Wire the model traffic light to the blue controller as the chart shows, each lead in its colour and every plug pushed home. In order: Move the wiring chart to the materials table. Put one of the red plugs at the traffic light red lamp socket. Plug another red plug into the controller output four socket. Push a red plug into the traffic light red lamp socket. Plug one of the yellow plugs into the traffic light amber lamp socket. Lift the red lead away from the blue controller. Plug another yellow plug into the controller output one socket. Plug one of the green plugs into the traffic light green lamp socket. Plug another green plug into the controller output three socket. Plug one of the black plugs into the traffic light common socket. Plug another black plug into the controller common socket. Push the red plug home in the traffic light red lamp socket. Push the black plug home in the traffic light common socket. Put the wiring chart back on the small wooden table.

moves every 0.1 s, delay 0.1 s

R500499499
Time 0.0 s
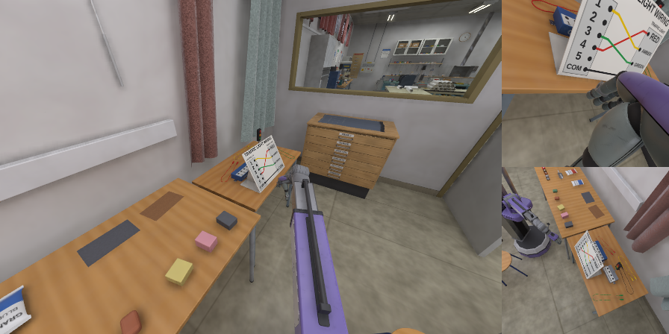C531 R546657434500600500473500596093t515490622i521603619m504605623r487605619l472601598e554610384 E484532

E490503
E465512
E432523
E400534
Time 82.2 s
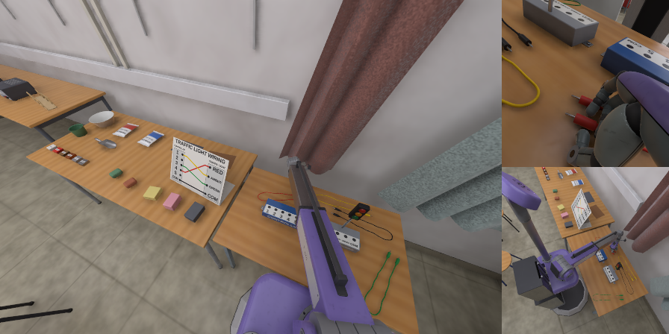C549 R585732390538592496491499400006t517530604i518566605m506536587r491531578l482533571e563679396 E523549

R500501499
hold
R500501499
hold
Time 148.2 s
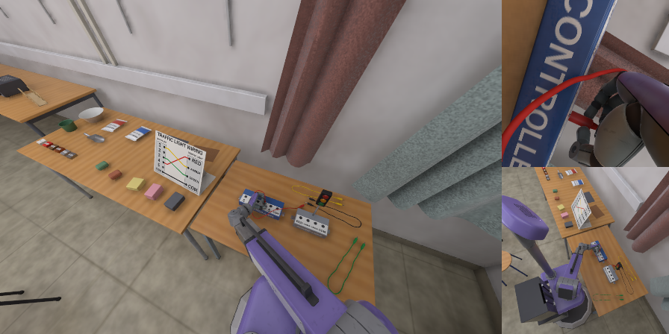C549 R520716373593535513488496599000t517534605i519560605m506536587r492532579l483532570e490682321 E523549

Rt501509494i502488493m500498496r500499496l501499497
Rt502513492i503484490l501499496
Rm500498496r500499496l501499496
Rt502514493m500498496r500499496l501499496
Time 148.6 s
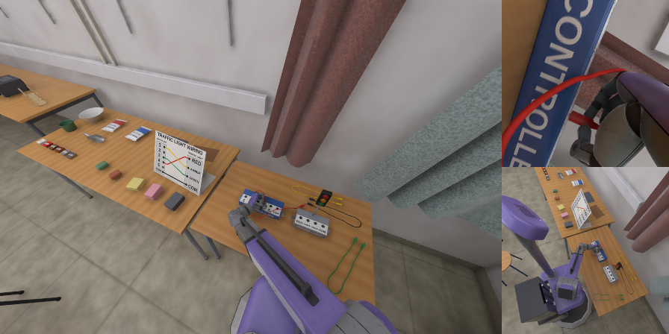C549 R520716373593535513488496599000t518536603i519558603m506535584r492531576l483532568e490682321 E523549

Ri503486491m501498496r500499496l501499496
Rt501514492m501499496r500499496l501499496
R500501500m501499496r500499496l501500496
Rm500499496r500499496l501500497
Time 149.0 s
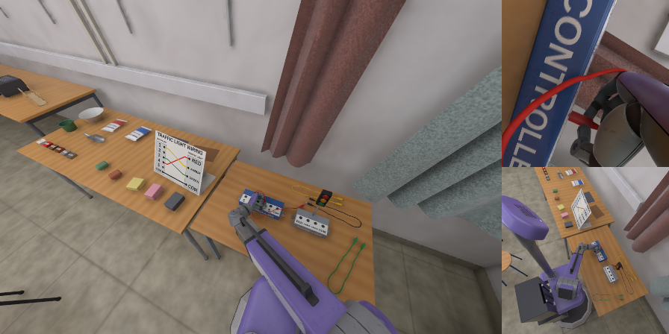C549 R520716373593535513488496599000t518536604i519558604m507533579r492530572l484530563e490682321 E523549

R501501500m500499496r500499496l500500497
R501501499m500499496r500499496
R501502499
Rm500500497r500500496l500501499
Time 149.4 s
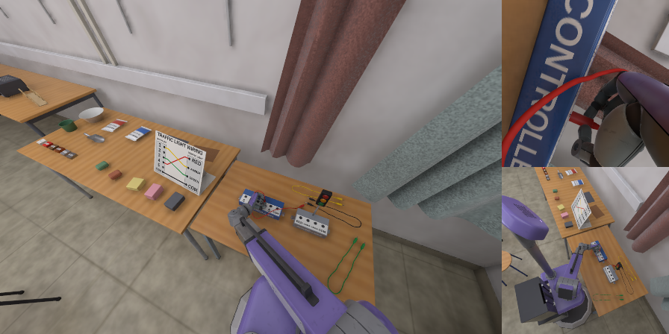C549 R519716373593535513488496599000t517537604i519558604m507532575r492529568l484530559e489683321 E523549

R501503500
hold
Rm500501498r500500497
R501503499
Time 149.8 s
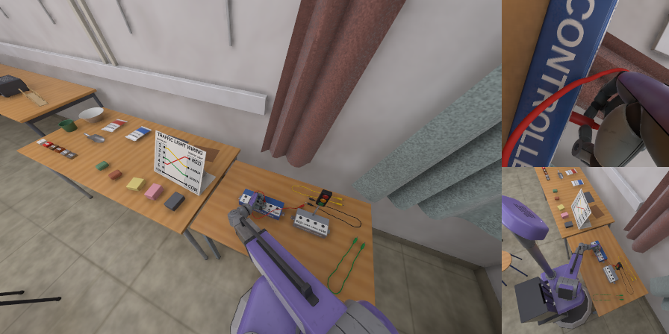C549 R519716373593535513488496599000t516537604i519558604m507532572r492529565l483531557e489683322 E523549

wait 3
R501501499
hold
R501500500
hold
R501499500
hold
R501499499
hold
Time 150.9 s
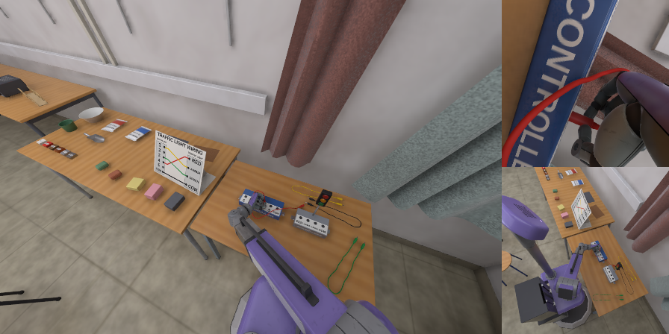C549 R519716373593535513488496599000t517537604i519558604m507533570r492529564l483531557e489683321 E523549

hold
hold
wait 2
R501498499
hold
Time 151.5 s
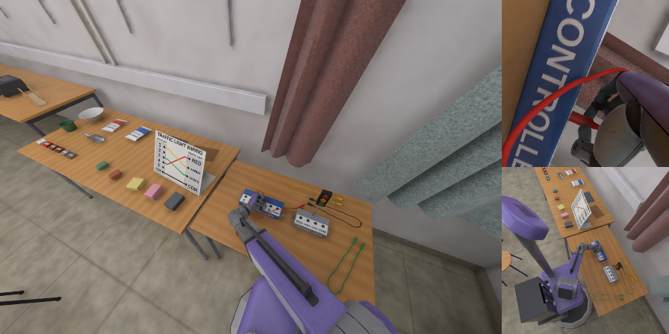C549 R519716373593535513488496599000t517537604i519558604m507533570r492529564l483531557e489683321 E523549

hold
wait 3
R500498500
R500497500
hold
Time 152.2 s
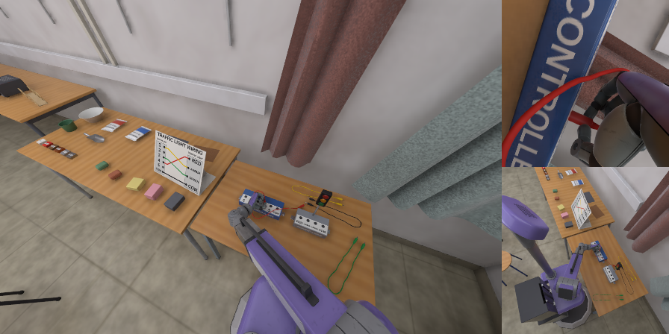C549 R520716373593534513488496599000t518536604i519558604m507533570r492529564l483531557e490683321 E523549

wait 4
Rt501512493i503487491m500500501r499500500
Rt500505497i501495496m500500503r499501504l501499505
Rt499495499i499506500m499502509r499501506l500501508
Rt499493500i499509501m499502510r500502512l500500508
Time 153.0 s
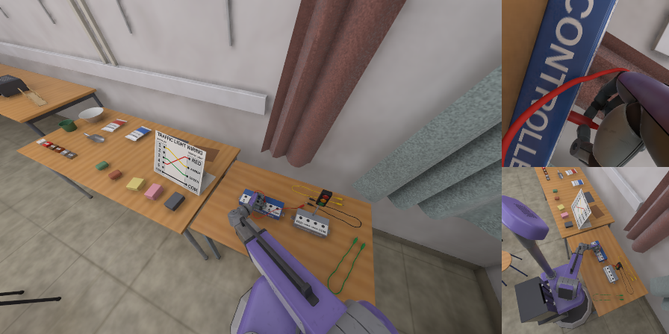C549 R520716373593534513488496599000t518536604i519558604m507533572r492529567l483531559e489683321 E523549

Rt499491501i499510501l499501506
Rt500495500i499506501m500501504r500502506
Rt500498500i499502501m500501503l499501506
Ri500499500m500501503
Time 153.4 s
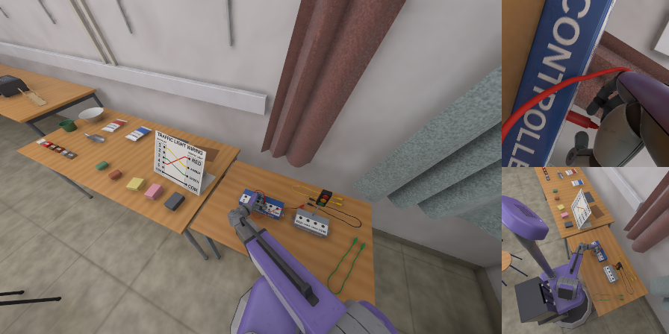C549 R519715373593534513488496599009t517527604i518568605m506535581r492531577l482531566e489682321 E523549

R496499499t500501500i500499500m500501503l500501504
R488498498m500501503
R479493492m500501503
R474485482
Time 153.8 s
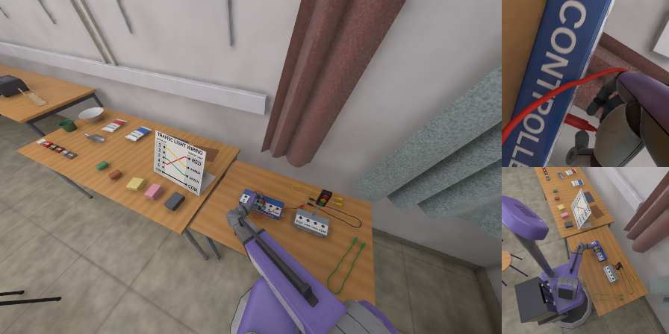C549 R516715373593534513488496599008t517528604i518568605m507536585r492532578l482532570e488682321 E523549

R478476476500500501500
R489469476501501505500
R498472482502502507500m500500501
hold
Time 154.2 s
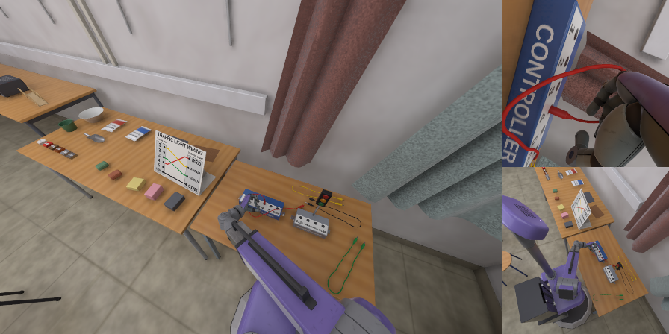C549 R509706364592538513488495599008t517528604i518567605m507536586r492532578l482532570e482675314 E523549

R501495498
hold
hold
hold
hold
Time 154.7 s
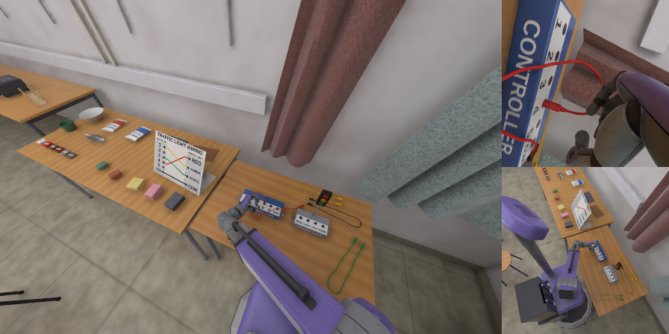C549 R509704363591540512490494599008t517529604i518567605m507536587r492532578l482532570e483670312 E523549

R502494499502501503500
R503488499503502507500
R506481499505503512500
R508477500507503515500
R509475500509504517500
